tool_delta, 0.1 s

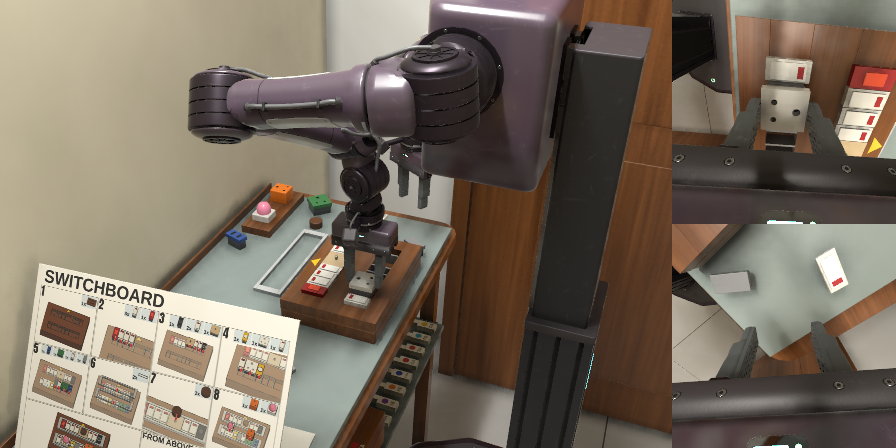R 157 820 1409, 0 100 0, -57 0 82, 53. L 45 830 1133, 1 100 1, -92 1 39, 44. Base. Camera 935, -1 53 85, 100 1 0

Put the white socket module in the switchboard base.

L500500503500500500490
